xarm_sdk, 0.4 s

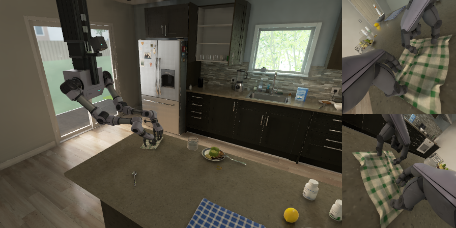R 623 -62 15, -2 3 -100, 76 65 1, 48, tips 14 15 124, 23 78 125, 5 78 125, -11 40 66, -27 38 60. L 641 62 19, -1 -5 -100, -82 58 -2, 48, tips 14 -15 124, 23 -78 125, 5 -78 126, -11 -41 66, -27 -38 59. Base. Camera 1220 -1319 852, -28 88 -37, 95 31 0
right.set_servo_cartesian([623.2, -62.5, 14.5, 179.6, -1.9, 130.2])
right.set_gripper_position(422)
right.move_thumb(14.3, 15.1, 124.2)
right.move_index(23.3, 78.0, 124.7)
right.move_middle(5.0, 77.6, 124.6)
right.move_ring(-11.3, 39.7, 66.1)
right.move_little(-27.0, 37.5, 59.8)
left.set_servo_cartesian([641.4, 61.8, 18.7, -178.9, -2.9, -125.2])
left.set_gripper_position(425)
left.move_thumb(14.5, -15.3, 124.1)
left.move_index(23.3, -78.2, 125.5)
left.move_middle(5.0, -78.4, 125.7)
left.move_ring(-11.4, -40.6, 65.7)
left.move_little(-27.1, -37.9, 59.1)
base.move(0.0, 0.0, 0.0)

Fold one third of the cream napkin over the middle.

right.set_servo_cartesian([615.1, -61.7, 8.8, 179.5, -2.5, 130.3])
right.set_gripper_position(431)
right.move_thumb(16.3, 15.2, 125.3)
right.move_index(23.3, 78.0, 125.7)
right.move_middle(5.0, 79.6, 126.6)
right.move_ring(-11.3, 39.4, 66.1)
right.move_little(-27.0, 37.5, 59.9)
left.set_servo_cartesian([639.1, 62.1, 16.7, -179.0, -2.9, -125.2])
left.set_gripper_position(426)
left.move_thumb(14.6, -15.6, 124.2)
left.move_index(22.9, -77.9, 125.5)
left.move_middle(5.0, -78.0, 125.7)
left.move_ring(-11.4, -40.6, 64.9)
left.move_little(-27.1, -37.9, 59.2)
base.move(0.0, -0.2, 0.0)
